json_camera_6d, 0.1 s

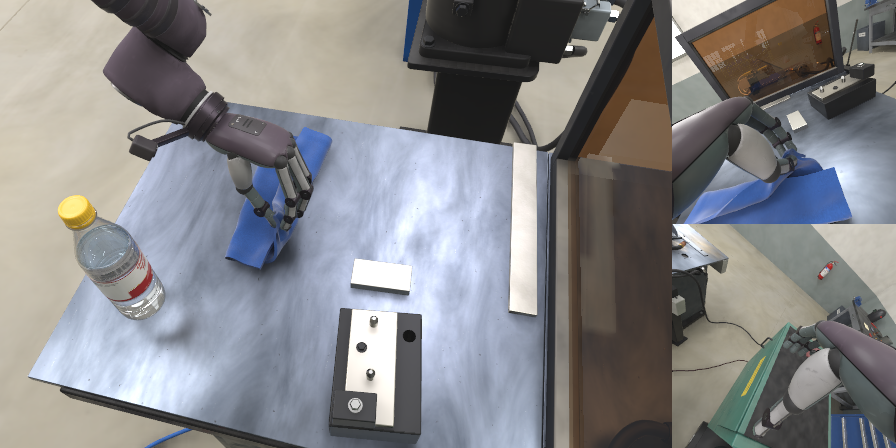R -173 556 -159, 2 56 83, 97 18 -15, 114, tips 15 -24 137, 21 109 141, 4 109 141, -13 110 136, -28 111 118. L -73 -7 703, 25 78 57, -94 6 34, 0, tips 14 -31 140, 21 -46 142, 4 -45 142, -13 -42 136, -27 -45 121. Camera 639, -2 -56 -83
{"right": {"position": [-0.173, 0.556, -0.159], "rotation": [0.234, -0.810, 0.537, 0.972, 0.183, -0.148], "gripper": 0.114, "thumb": [0.015, -0.024, 0.137], "index": [0.021, 0.109, 0.141], "middle": [0.004, 0.109, 0.141], "ring": [-0.013, 0.110, 0.136], "little": [-0.028, 0.111, 0.118]}, "left": {"position": [-0.073, -0.007, 0.703], "rotation": [-0.235, 0.623, -0.746, -0.938, 0.056, 0.342], "gripper": 0.000, "thumb": [0.014, -0.031, 0.140], "index": [0.021, -0.046, 0.142], "middle": [0.004, -0.045, 0.142], "ring": [-0.013, -0.042, 0.136], "little": [-0.027, -0.045, 0.121]}}

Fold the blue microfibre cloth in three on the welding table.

{"right": {"position": [-0.173, 0.556, -0.159], "rotation": [0.234, -0.811, 0.537, 0.972, 0.183, -0.148], "gripper": 0.114, "thumb": [0.015, -0.024, 0.137], "index": [0.021, 0.109, 0.141], "middle": [0.004, 0.109, 0.141], "ring": [-0.013, 0.110, 0.136], "little": [-0.028, 0.111, 0.118]}, "left": {"position": [-0.086, -0.001, 0.715], "rotation": [-0.235, 0.623, -0.746, -0.938, 0.056, 0.342], "gripper": 0.000, "thumb": [0.016, -0.049, 0.134], "index": [0.019, -0.035, 0.136], "middle": [0.005, -0.039, 0.138], "ring": [-0.013, -0.042, 0.135], "little": [-0.027, -0.045, 0.121]}}
